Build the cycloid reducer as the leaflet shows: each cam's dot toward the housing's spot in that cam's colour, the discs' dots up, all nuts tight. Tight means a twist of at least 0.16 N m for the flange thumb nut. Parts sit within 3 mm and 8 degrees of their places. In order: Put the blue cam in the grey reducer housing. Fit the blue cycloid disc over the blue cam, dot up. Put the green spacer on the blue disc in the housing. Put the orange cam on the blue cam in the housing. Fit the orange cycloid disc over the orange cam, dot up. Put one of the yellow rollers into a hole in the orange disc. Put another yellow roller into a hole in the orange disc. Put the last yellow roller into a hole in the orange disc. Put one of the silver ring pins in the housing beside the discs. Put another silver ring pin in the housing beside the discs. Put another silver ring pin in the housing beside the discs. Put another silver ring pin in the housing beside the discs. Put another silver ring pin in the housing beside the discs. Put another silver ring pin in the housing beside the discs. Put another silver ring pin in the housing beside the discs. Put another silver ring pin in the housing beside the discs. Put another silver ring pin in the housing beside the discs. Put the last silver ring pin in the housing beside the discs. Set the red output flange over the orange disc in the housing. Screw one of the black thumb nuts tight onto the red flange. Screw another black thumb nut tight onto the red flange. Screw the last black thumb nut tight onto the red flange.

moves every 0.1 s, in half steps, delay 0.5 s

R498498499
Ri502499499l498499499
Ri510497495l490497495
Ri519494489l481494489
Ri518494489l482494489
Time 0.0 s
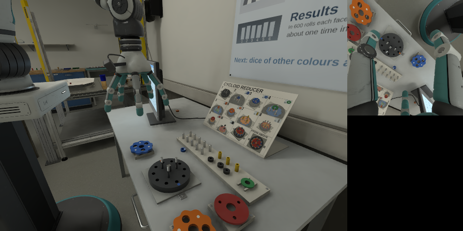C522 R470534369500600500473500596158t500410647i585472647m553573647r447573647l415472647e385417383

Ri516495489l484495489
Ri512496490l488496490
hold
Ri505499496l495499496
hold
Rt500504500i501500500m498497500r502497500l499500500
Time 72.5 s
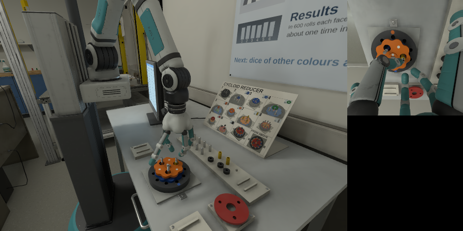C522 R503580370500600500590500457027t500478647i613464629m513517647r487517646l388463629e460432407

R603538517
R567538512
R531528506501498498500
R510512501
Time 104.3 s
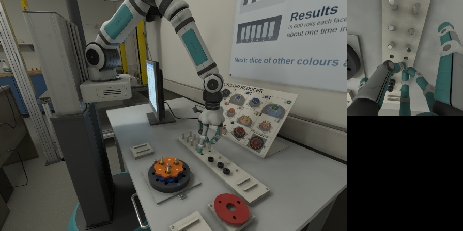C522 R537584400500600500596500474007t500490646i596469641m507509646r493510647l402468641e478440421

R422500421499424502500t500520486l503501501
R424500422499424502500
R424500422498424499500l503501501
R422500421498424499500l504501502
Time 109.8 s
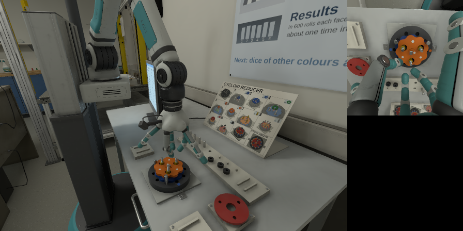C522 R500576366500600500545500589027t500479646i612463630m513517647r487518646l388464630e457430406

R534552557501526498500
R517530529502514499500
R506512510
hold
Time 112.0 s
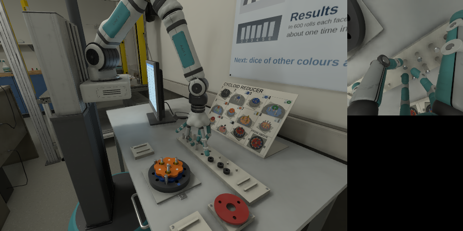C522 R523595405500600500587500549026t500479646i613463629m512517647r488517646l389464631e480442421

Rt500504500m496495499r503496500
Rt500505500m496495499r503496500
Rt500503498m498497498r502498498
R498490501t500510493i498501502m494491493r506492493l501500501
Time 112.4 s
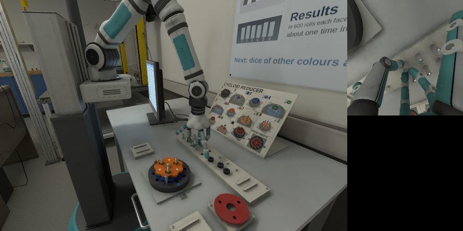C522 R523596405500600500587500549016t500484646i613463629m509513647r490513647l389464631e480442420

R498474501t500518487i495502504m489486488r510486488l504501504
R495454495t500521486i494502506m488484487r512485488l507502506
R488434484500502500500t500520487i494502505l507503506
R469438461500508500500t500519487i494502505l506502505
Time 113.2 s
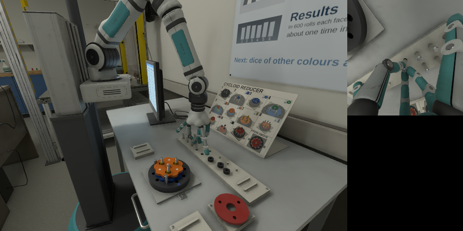C522 R523590405500600500587500549006t500489646i609465633m506508646r493509646l391464633e477438421

R457498443498508501500
R478498473498504499500i498500501l499500499
hold
R498500499
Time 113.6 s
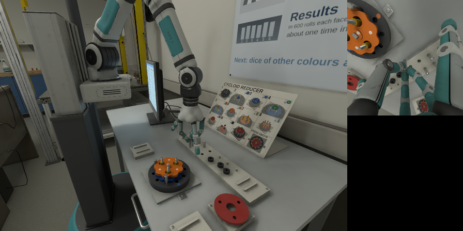C522 R513582390500600500591499542006t500489646i603467638m506508646r493509646l399467639e467432415

Ri497501501
hold
R499502502i497501502
R501508504i495502502
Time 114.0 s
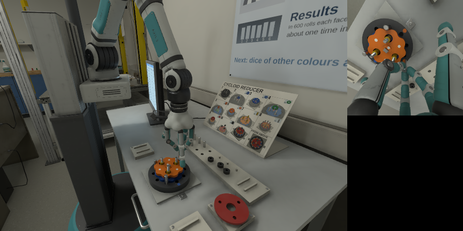C522 R503582377501600500594499535006t500489646i599468641m506508646r493509646l403469642e461432408

R501518504
R499526502i498501501
R498528499i498501501
R498522499
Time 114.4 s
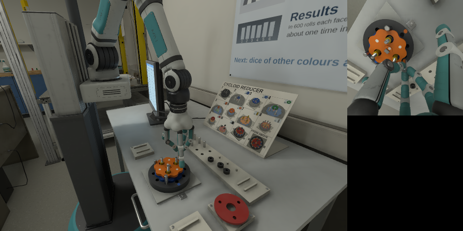C522 R503582376500600500594500535006t500489646i595469642m506508646r493509646l405469643e462432408

R498516499
R498510501
R498504501
hold
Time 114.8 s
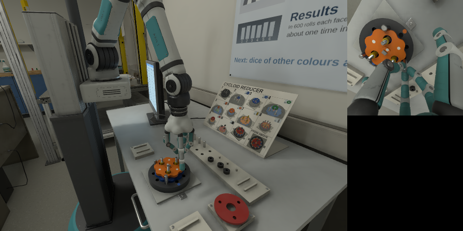C522 R503586377500600500594500535006t500489646i590471644m506508646r493509646l405469643e464434407

R498500499
hold
hold
R499504502t500511494m494491494r506491494l498499498
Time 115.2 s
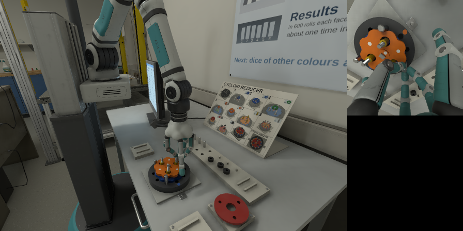C522 R503591377500600500594500535006t500489645i589471645m506508646r493509646l405469643e466437405

R499508502t500501500m499499500r501499500l499500500
R498506499t500499500m500501500r500501500
R498500499m500501500r500501500
Rt500499499m500500499r500501499
R499496502m501500499r500501499l501500500
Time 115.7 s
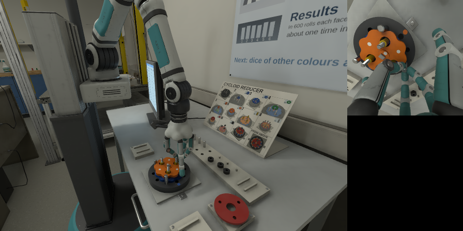C522 R503591377500600500594500535006t500489645i589471645m506508646r493509646l405469643e466437405

R499482502t500495500i504499498m503504499r497504499l497499498
R499466502t500491500i513496493m506508499r495507500l490496493
R502456507500504500500i516495491m505507500r496506501l488496492
R512454518499508502500t500496501i517494488l491497493
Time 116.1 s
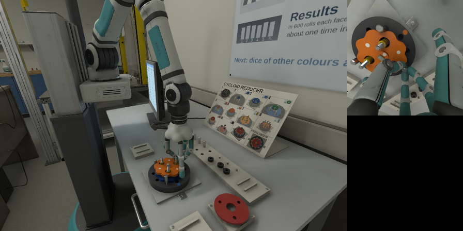C522 R503592377500600500594500535010t500487646i589471645m507510647r492511647l405470643e467438404

R538468543499518502500t500500501m501502501l495498495
R564488569500530500500i507497494
R582500588500538500500i505498495l495498496
R588504598501542498500l496499496
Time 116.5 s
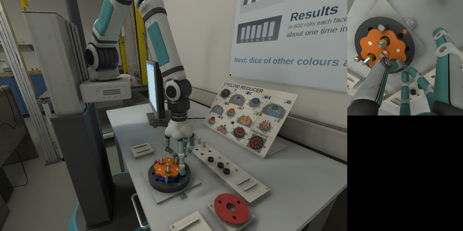C522 R503589377501600500594500535017t500483646i593470643m509512646r490514646l402468641e465436406

R584516595501542498500i501500499l495498496
R575530584502536499500
R551534555502524499500i502499498l496499496
R526530528502514499500i504499496l496499497
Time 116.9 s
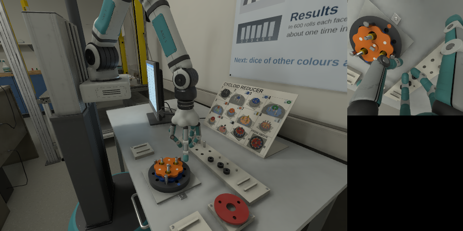C522 R511582386500600499598500521026t500479647i609465632m513517647r488517647l396466637e466432414

R508516510l496499496
R501504502l494498494
Rl496499496
hold
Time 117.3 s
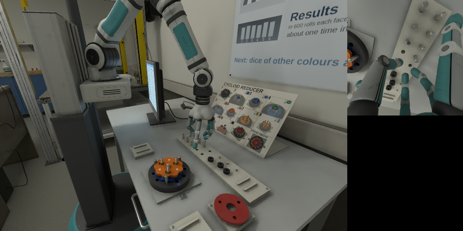C522 R529586406499600499600501491026t500479647i609464632m513517647r488517647l393465635e477438424

hold
R498502499
R498508501
R498518501
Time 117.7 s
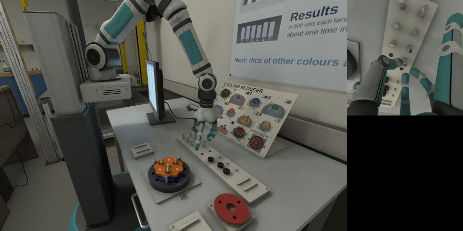C522 R533590410500600500599500485026t500479647i610464632m513517647r488517647l389464631e481441425

R498524499t500502500i503499497m499498500r501498500
R498518499t500505500m497496500r503495500
R498510499t500505500m497496500
Rt500505500m497495500r503495500
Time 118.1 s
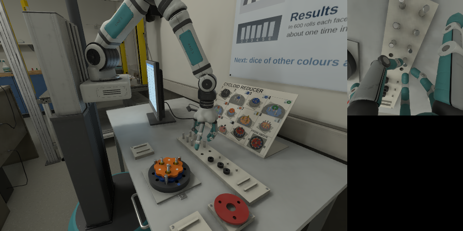C522 R533591410500600500599500485026t500479647i610464632m513517647r488517647l387464629e481441425

R498500499t500505500m497495500r504495500
Rt500505500m496495500r504495500
Rt500506500m496495500r504495500
R498496499t500502499m496495499r501498499
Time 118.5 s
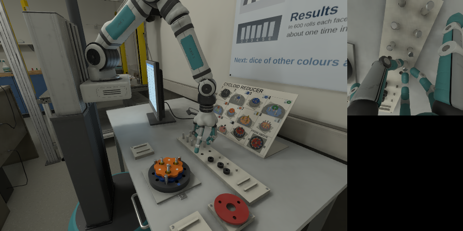C522 R533595410500600500599500485021t500482647i610464632m511515647r489515647l387464629e484444424

R498482501t500508495i502499498m495494495r505493495l502500502
R498464499t500516489i499500501m491488490r510487490l505501504
R492440490498496499500t500519487i496501504m490487488r511486488l506502505
R482430474498488499500t500515490i493502506m492489491r509489491l506502505
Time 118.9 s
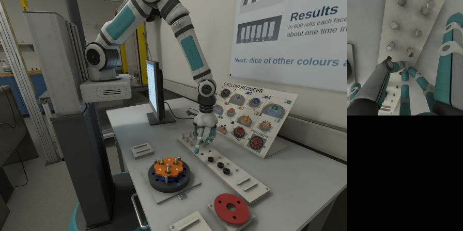C522 R533596410500600500599500485010t500487647i610464632m508511648r493510648l387464629e484445424

R462452442500472500500i493502506l506502505
R443482410500458500500t500515490i494502505m491488491r509488491l506502505
R428496390500450500500t500517489m490486490r510486490l506502504
R424498382499446502500t500519487m489485488r511485488l506502504
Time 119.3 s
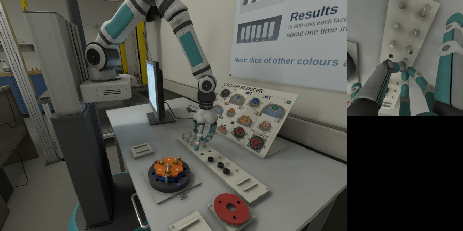C522 R533590410500600500599500485006t500489646i609464632m507509647r493509647l390464631e482442425

R427498387499446502500t500520487i498501501m488485488r512484488l506502504
R436498400500452500500l507502504
R455498430498468499500l507502504
R475498462498482501500i496501502l507502504
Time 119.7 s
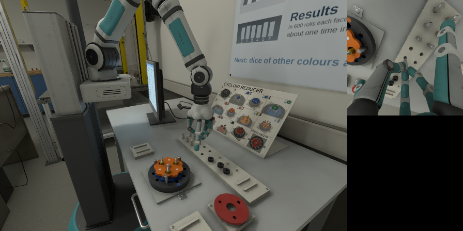C522 R523582395501600500600499510006t500489646i602467639m507509646r494509647l397466637e473435420

R489500487498492501500i495501503l506502503
hold
R499498502i496502502m489484488
hold
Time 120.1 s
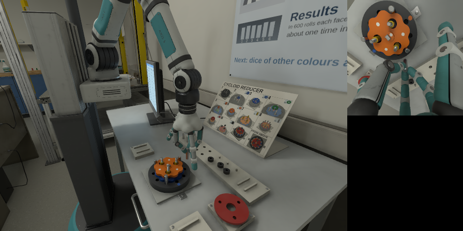C522 R509582372501600501589499546006t500489646i599468640m507509646r494509647l404469642e465434407

hold
Ri497501501
R500502500
R502510501
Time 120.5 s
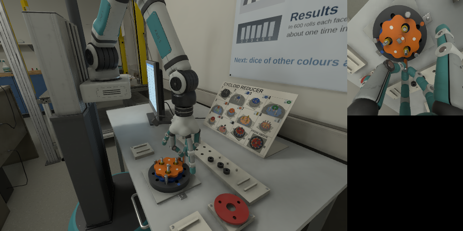C522 R507582368500600500586500550006t500489646i594469643m507509646r494509647l411471645e463435405

R502518501
R500526500
R498528499
R498522501
R498514501
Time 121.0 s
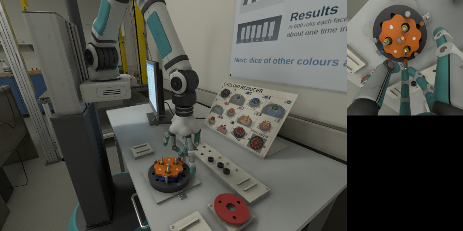C522 R507582368500600500586500550006t500489646i591471644m507509646r494508647l411471645e463435405

R498510501
R498506501
hold
hold
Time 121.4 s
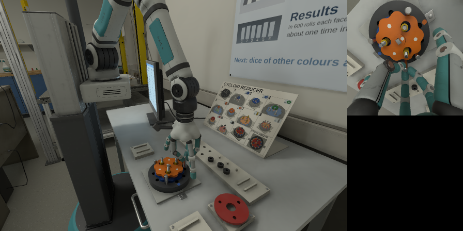C522 R507588368500600500586500550006t500489646i590471645m507509646r494508647l411471645e466438402

hold
hold
hold
hold
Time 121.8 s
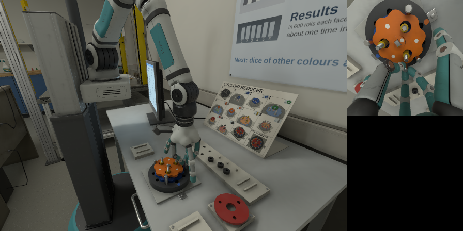C522 R507591368500600500586500550006t500489646i590471645m507509646r494508647l411471645e468440401

hold
R498504501t500510494m494492494r506492494
R498508501t500501500m500499500r500499500
R499506502t500499500m500501500r500501500
Rm500501500r500501500
Rt500499499m500500499r500500499
R498496501m501500499r500500499
R498480501t500495499i501499499m503503499r497504499l498500499
R498460501t500490500i511496494m505507499r494508499l488496493
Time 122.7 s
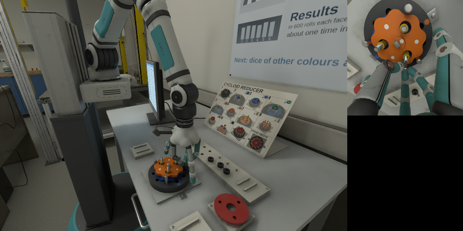C522 R507592368500600500586500550008t500488647i590471645m508510647r493509647l411471645e468441401

R500434506t500492500i513496492m504506500l487496492
R504420518500498500500t500496501i517495489m502504501r497504501l487496492
R511440553500496500500i514496490r499501501l489496492
R521474591500494500500i510496492l491497494
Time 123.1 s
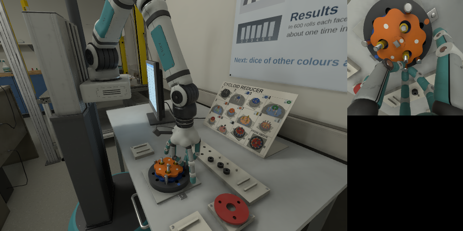C522 R507592369500600500586500550011t500487646i590471645m509511647r493510647l411471645e468441401

R530500620500492500500i506498495l493498494
R534514635502492501500l494498495
R534542634502492501500
R530566620502492501500
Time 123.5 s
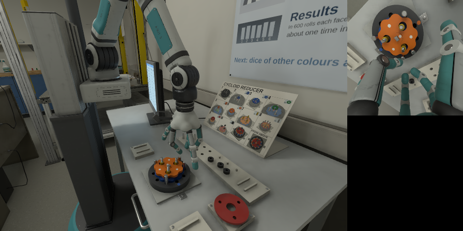C522 R508578372501600500586500551027t500479646i604466636m513517646r487517647l398467637e462433407

R519560584
R509538544501496498500
R502518517
R499506504502500499500
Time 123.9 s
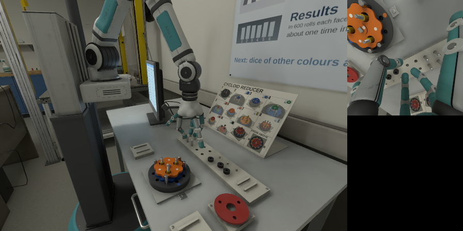C522 R515579398500600499583500556026t500479647i612464630m513517647r488517647l389464631e465429419

hold
hold
hold
hold
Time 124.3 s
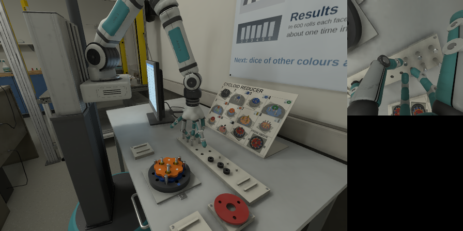C522 R518590414500600499581501559026t500479647i613464629m513517647r488517647l387463629e475435426

hold
hold
hold
R499502498
R499508498
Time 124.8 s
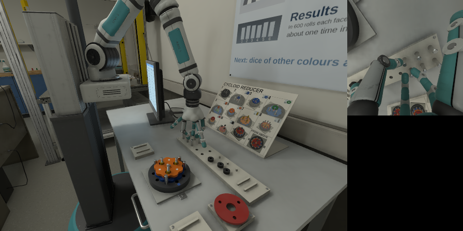C522 R519590414500600500581500559026t500479647i613464629m513517647r488517647l387463629e476436426

R498518499
R498524499t500502500m499498500r501498500
R500520500t500505500m497496500r503496500
R500510500r503496500
Rt500505500m496496500r504495500
Rt500505500m496495500r504495500
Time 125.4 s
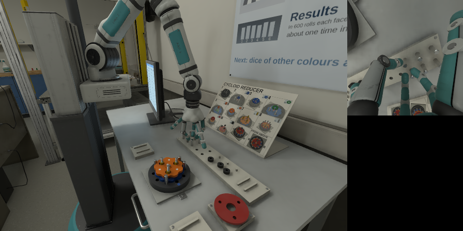C522 R519592414500600500581500559026t500479647i613464629m513517647r488517647l387463629e477437426

Rt500505500r504495500
Rt500505500m496495499r504495499
R498496499t500501500m496495499r501498499
R498484499t500505497m497496497r503495497l501500501
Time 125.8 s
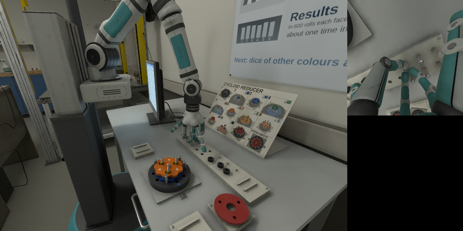C522 R519596414500600500581500559018t500483647i613464629m510514647r490514647l387463629e479440425

R499464498t500513491i495501504m493490492r508489492l504502504
R494434490500498500500t500521486i494502505m490486488r512485488l506502505
R490414475500494500500t500518488i494502505m490487490r511486489l506502505
R479434439500488500500t500518488i494502505r511485488l506502505
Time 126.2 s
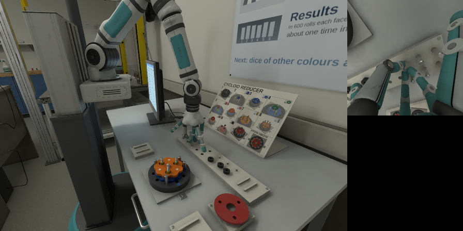C522 R519596414500600500581500559009t500487648i613464629m507510648r493510648l387463629e479440425

R468466402499480502500t500520486i494502505m489485488r512484487l506502505
R460488378499474502500t500520487i494502505l506502505
R457494366500472500500i494502504l506502504
R453498365500472500500i494502504l506502504
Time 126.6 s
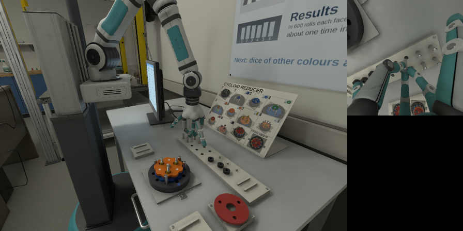C522 R518585412500600500580500560006t500489646i608465633m506509646r493509647l391465633e474434426

R453500365498472501500i494502504
R456502372498474501500i494502504l505502503
R462506388498476499500
R473516424498484499500
